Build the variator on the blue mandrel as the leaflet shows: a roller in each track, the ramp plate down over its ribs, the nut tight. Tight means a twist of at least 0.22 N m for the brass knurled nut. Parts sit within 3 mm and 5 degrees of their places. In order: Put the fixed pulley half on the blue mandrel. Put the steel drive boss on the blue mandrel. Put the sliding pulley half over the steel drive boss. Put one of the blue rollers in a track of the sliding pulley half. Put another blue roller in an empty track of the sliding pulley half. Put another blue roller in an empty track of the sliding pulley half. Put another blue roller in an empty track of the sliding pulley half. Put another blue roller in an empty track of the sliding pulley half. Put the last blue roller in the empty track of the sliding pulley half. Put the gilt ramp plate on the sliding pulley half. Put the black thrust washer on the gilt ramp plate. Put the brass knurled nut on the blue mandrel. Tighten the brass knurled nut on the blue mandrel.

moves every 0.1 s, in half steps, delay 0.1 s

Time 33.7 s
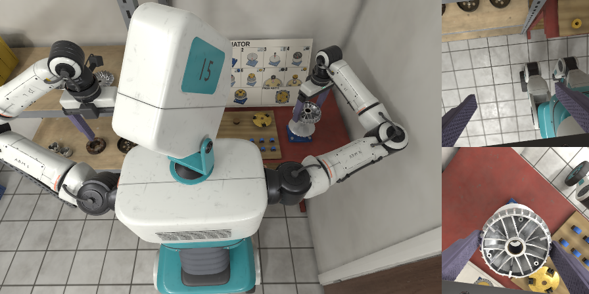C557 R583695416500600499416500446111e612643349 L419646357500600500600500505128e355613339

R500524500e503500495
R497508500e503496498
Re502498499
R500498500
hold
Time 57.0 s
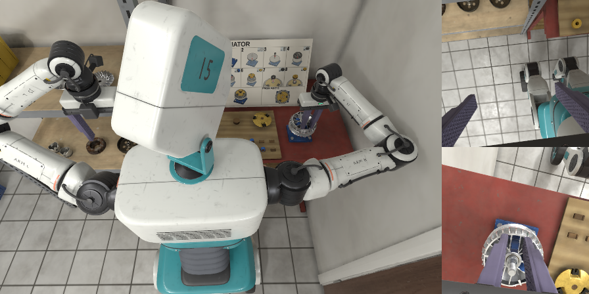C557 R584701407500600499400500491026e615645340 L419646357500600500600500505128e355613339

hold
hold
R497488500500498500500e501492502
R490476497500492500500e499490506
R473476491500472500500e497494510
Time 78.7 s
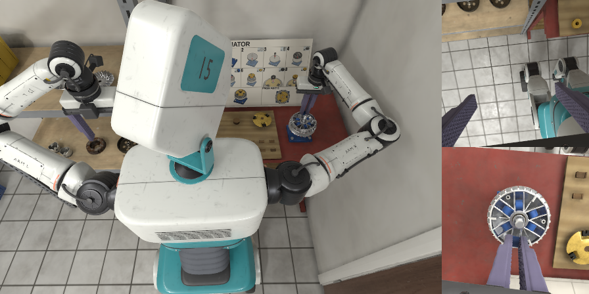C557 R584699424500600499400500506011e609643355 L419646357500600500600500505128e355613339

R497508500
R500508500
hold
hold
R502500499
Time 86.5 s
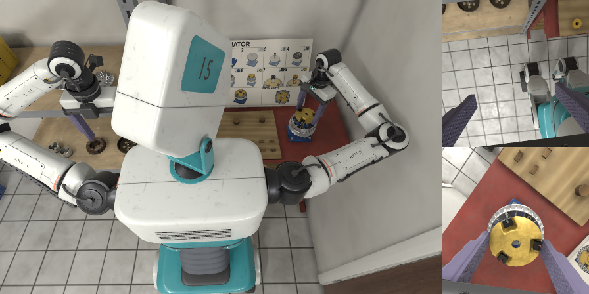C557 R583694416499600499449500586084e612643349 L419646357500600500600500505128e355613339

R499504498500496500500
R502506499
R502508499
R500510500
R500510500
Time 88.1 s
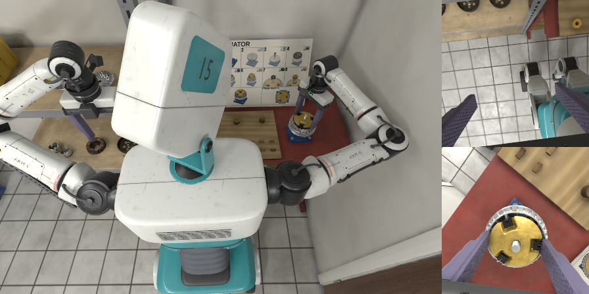C557 R583700416500600499448500585084e612644348 L419646357500600500600500505128e355613339

R497502500500502500500
R497502500501504502500
R498502501501500502500
R498500501500496500500
R498502501500498500500
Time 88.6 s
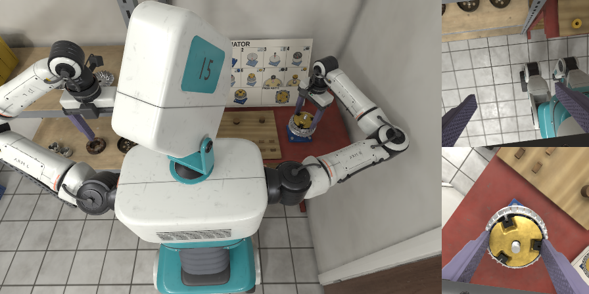C557 R583701416500600500448500585084e613644348 L419646357500600500600500505128e355613339

R498502501500504500500
R498502501500502500500
R497500500500496500500e501494502
R497502500e502494499
R497502500501500502500e502498499
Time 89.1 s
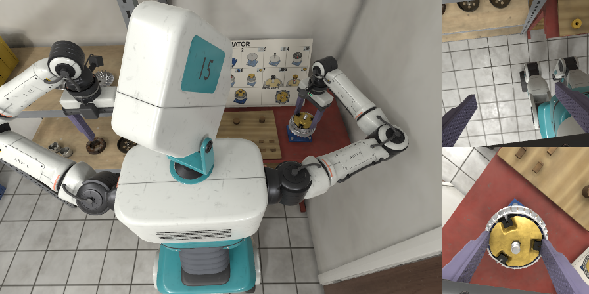C557 R583701416500600499447501585084e613644348 L419646357500600500600500505128e355613339

hold
hold
hold
R500500500500500500500
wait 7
R500500500500500500514
R500500500500500500511
hold
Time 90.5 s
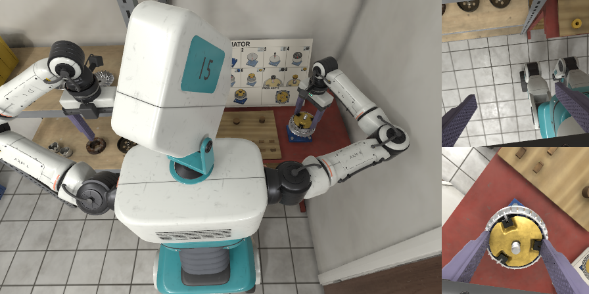C557 R583702416500600500447500585084e613644348 L419646357500600500600500505128e355613339

hold
hold
hold
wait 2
R500490500498500501500
R496478501
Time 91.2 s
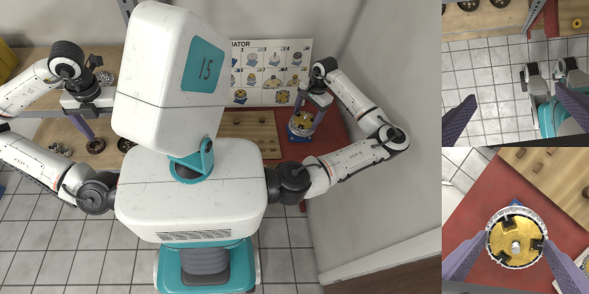C557 R583701415499600499447500585095e613644348 L419646357500600500600500505128e355613339

R475470507500492500500
R450470511500482500500
R420476518500468500500
R395484522500460500460
R380492526500456500460
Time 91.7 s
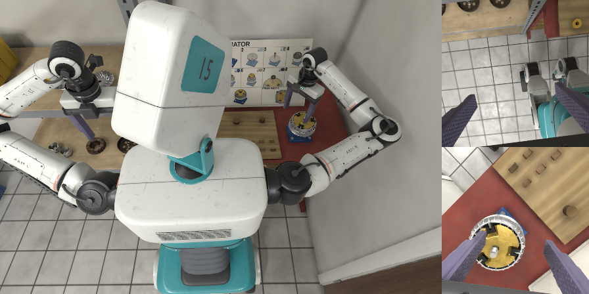C557 R566694419499600499430500572095e607642359 L419646357500600500600500505128e355613339

R377500526500454500460
R379508524498454501460e436498574
R379512524498454501500e431494567
R379514524501454502500
R380514526501454502500
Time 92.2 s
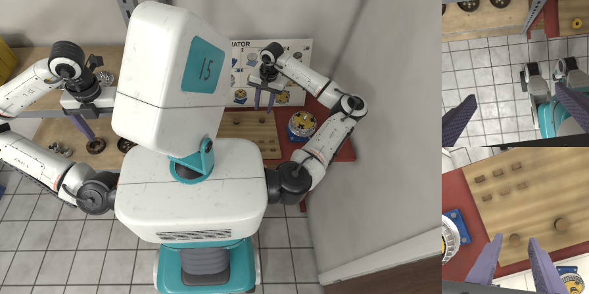C557 R533696426500600498406501535042e588642379 L419646357500600500600500505128e355614339

R382516525501454502500
R383524523501454502500
R382528525501456502500
R383534526501456502500
R385542525503456500500
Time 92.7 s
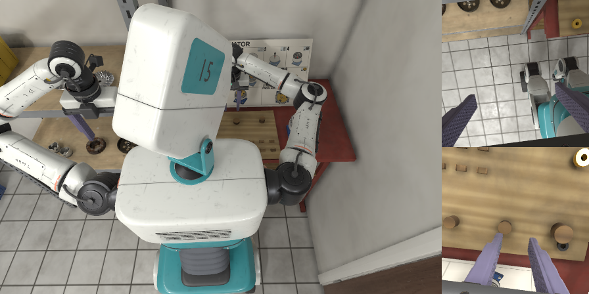C557 R501702433501600498400500493042e562644392 L419646357500600500600500505128e355613339

R392548522503458500500
R408552519501464502500
R428554516501474502500
R457548511501486502500
R484534505504494502500
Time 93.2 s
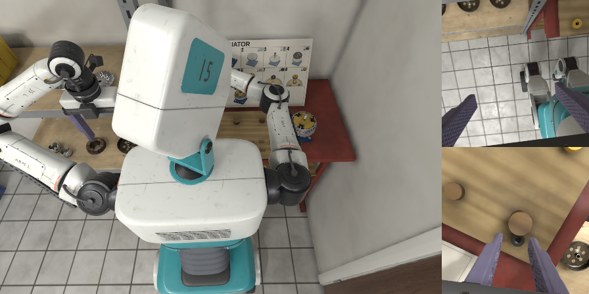C557 R479716438501600498407500464042e538649395 L419646357500600500600500505128e355613339

R498520504
R501506502501500502500
hold
hold
R501512502
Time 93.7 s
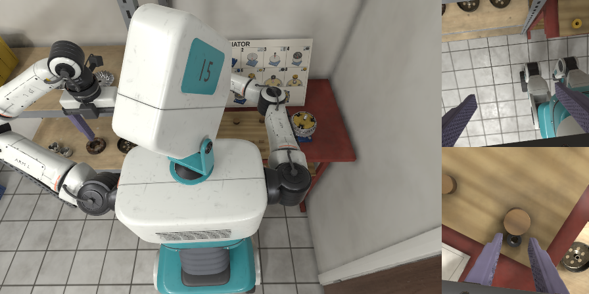C557 R479718438501600499407500463042e539650395 L419646357500600500600500505128e355613339

R503522500
R502520499
R500512500
R501506502
hold
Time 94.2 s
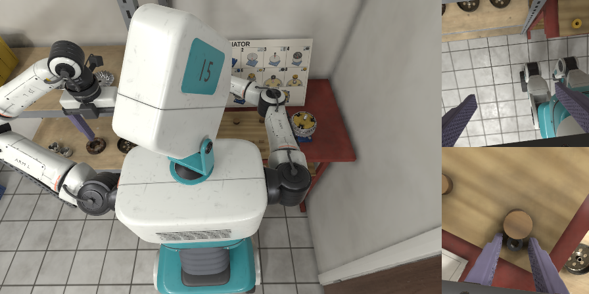C557 R479722438501600499407500463042e539652394 L419646357500600500600500505128e355613339

hold
R500500500500500500460
R500500500500500500460
R500500500500500500460
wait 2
R500500500500500500475
hold
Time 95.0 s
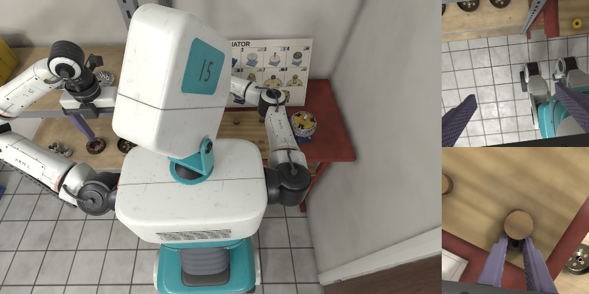C557 R479723438501600499407500463025e539652394 L419646357500600500600500505128e355613339

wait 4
R498484501
R500462500500498500500
R506434498500496500500
R521414494499490498500
R551408487499470498500
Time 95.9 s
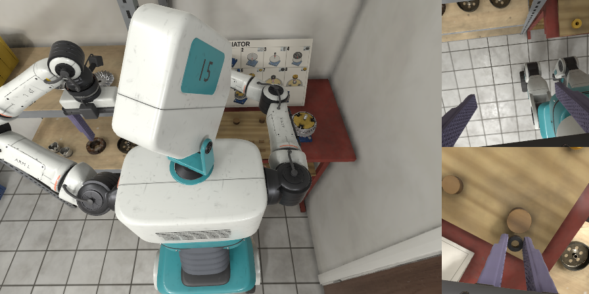C557 R481709438501600499408500460025e542646395 L419646357500600500600500505128e355613339

R585414481500450500500
R609432477498438501500
R621448476497432500500
R629460472496428498500
R633464471498426497500
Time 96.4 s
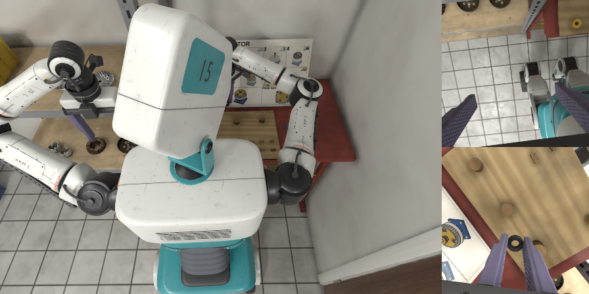C557 R510692432501600500445501416025e570639389 L419646357500600500600500505128e355613339

R636474472499424498500
R635482474499424498500
R633490474497424500500
R629494472497422500500
R629496472499422498500
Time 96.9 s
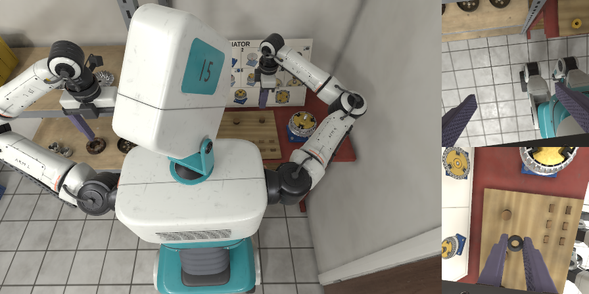C557 R545687425500600501514501401025e596640372 L419646357500600500600500505128e355613339

R628498475500424497500e566500425
R628506475499426498500
R623512474499430498500
R601514479499442498500
R573514486500458497500
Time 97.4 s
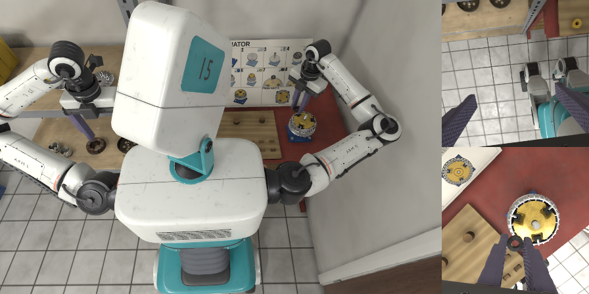C557 R578688418500600501571501430025e610641353 L419646357500600500600500505128e355613339

R541518493500476497500
R514520499
R503514500
hold
hold
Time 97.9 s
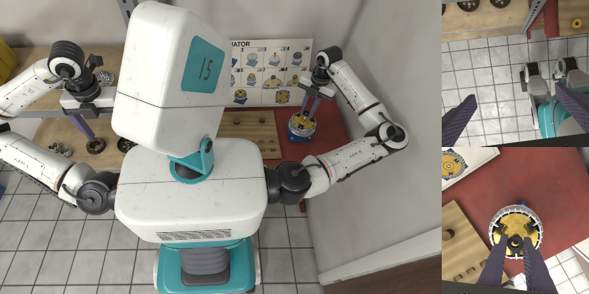C557 R583692417501600501578500438025e612642349 L419646357500600500600500505128e355613339

hold
R499500498
R499502498
R500506497
R502508499
R500510500
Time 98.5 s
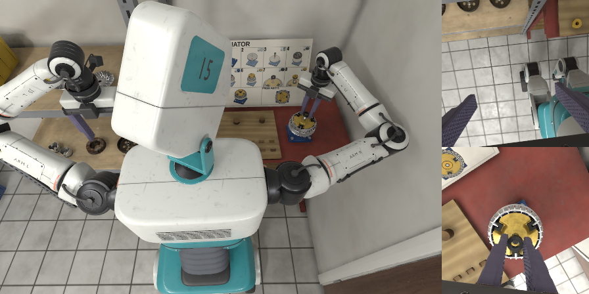C557 R583693417501600501578500438025e612643349 L419646357500600500600500505128e355613339

R500510500
R499510498
R499510498
R499512498
R499512498
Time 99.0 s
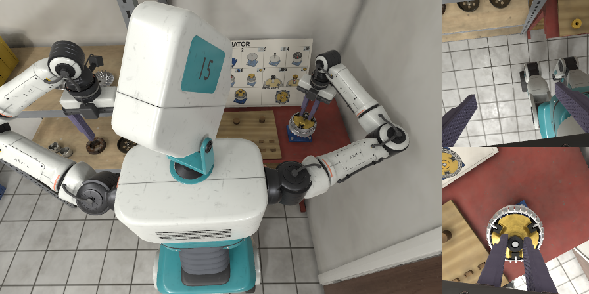C557 R583696417501600502578500438025e612643348 L419646357500600500600500505128e355613339

R499512498
R499510498
R499510498498498501526
R499510498
R499508498
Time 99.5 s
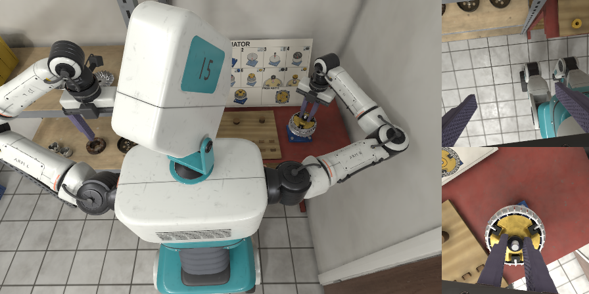C557 R583699417501600501579500438025e613644348 L419646357500600500600500505128e355613339

hold
R499502498
hold
R500500500
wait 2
R500486500500502500500
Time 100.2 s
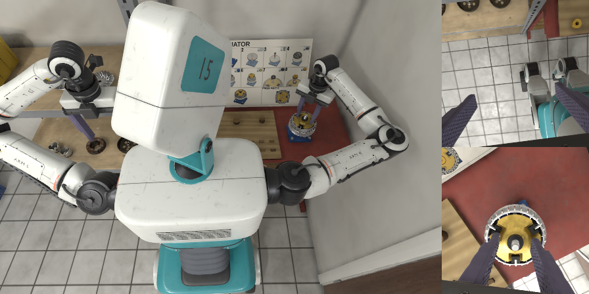C557 R583700417500600501579500438051e613644348 L419646357500600500600500505128e355613339

R497472500
R486458496499498498500
R468452492499494498500
R435464485500488500500
R406482478500482500500e484492531
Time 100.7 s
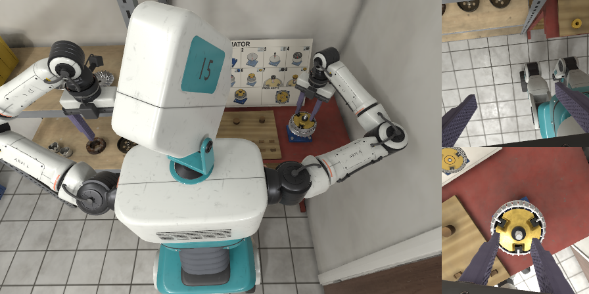C557 R578690415501600501580500440051e611642351 L419646357500600500600500505128e355613339

R388500474500478500500e480492536
R382512474500478500500
R381518472498476501500
R381524469498476501500
R384526472500478503500
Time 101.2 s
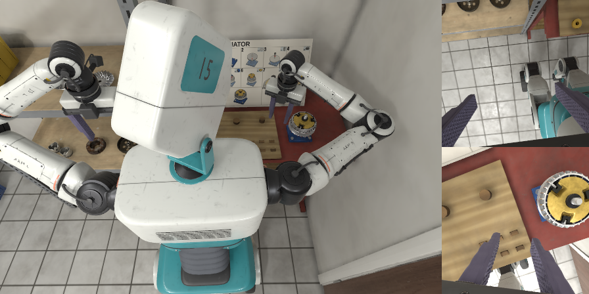C557 R546692408501600501591499458051e603642365 L419646357500600500600500505128e355613339

R385528474500478503500
R386532473498476501500e436508564
R385534474500478500500e426504564
R385538474501478502500
R384540472500478503500
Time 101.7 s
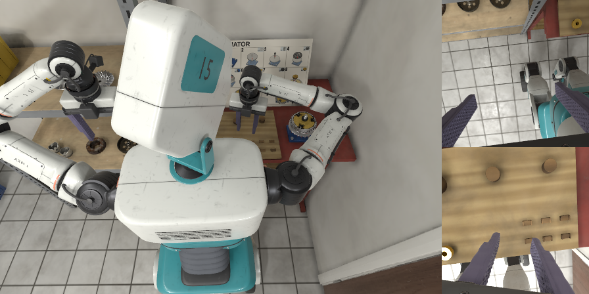C557 R515700401502600501598499478051e583645382 L419646357500600500600500505128e355613339

R382542471500478503500
R384542472500478503500
R396540475501480502500
R415536480501484502500
R446530489501488502500
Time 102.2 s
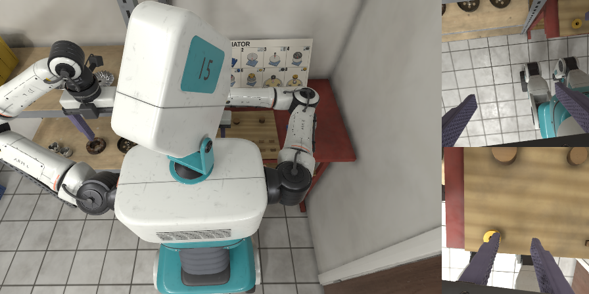C557 R484712394501600501600499498051e557650393 L419646357500600500600500505128e355613339

R472522494
R489512499500498503500
hold
R501500502500500500500
hold
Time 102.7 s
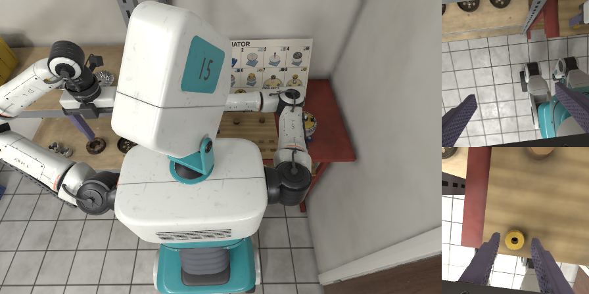C557 R479716392500600501600500502051e554652393 L419646357500600500600500505128e355613339

R500502500
R500512497
R501524494
R499526496
R499522498
R500514500
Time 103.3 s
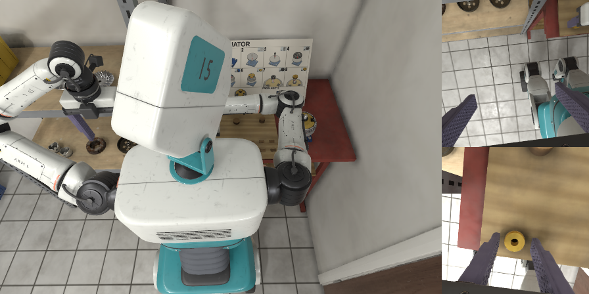C557 R479720392500600501600500502051e554655393 L419646357500600500600500505128e355613339

R500508500
hold
hold
R500500500500500500460
R500500500500498500460
R500500500500500500460
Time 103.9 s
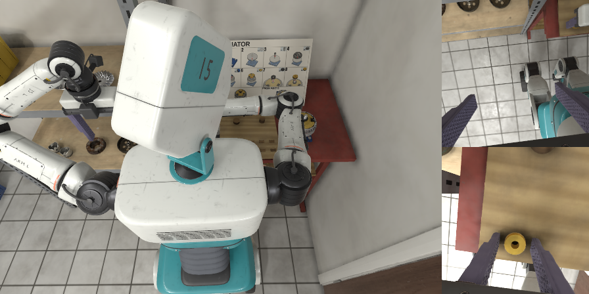C557 R479722392500600501600500502051e554655393 L419646357500600500600500505128e355613339

R500500500500500500500
hold
R500500500500500500467
hold
hold
R504488502
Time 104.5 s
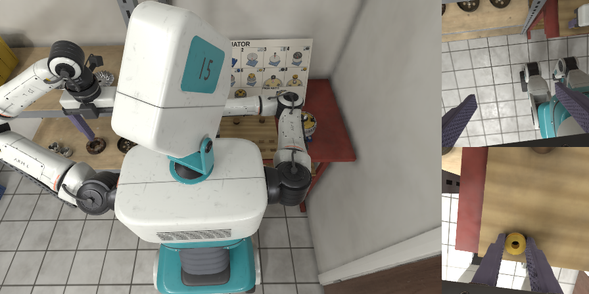C557 R479722392500600501600500503033e554655393 L419646357500600500600500505128e355613339

R512476503498500501500
R539464510
R569458517
R591454522500498500500
R605454524
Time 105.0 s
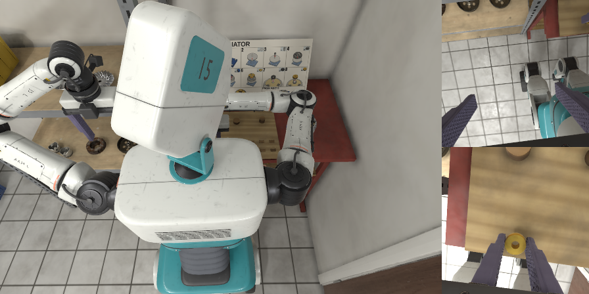C557 R492712395499600501600501503033e568650390 L419646357500600500600500505128e355613339

R611456527499498498500
R612460529
R614462527
R614464527500498497500
R615466529
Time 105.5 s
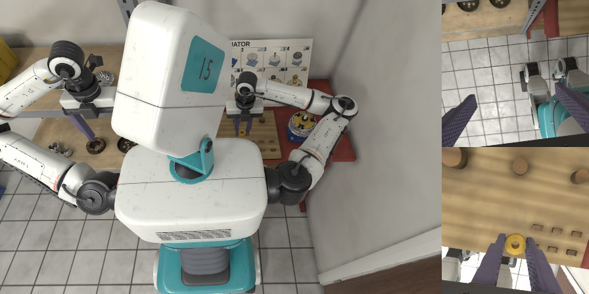C557 R523701402499600501600501505033e593645375 L419646357500600500600500505128e355613339

R616470531
R619472531
R619472531499498498500e546486438
R617470532e536486449
R614470532502498499500e526490456
